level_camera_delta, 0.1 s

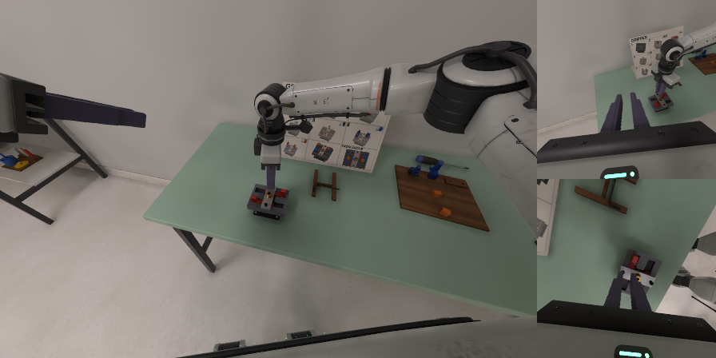R 8 430 378, 0 100 0, -4 0 -100, 17. L -233 154 281, 35 58 73, 90 0 -43, 19. Base. Head -7 48. Camera 530, 0 74 67, 100 0 0

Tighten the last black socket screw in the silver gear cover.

R497500485500482500500 L500500500 B500500500 E500500
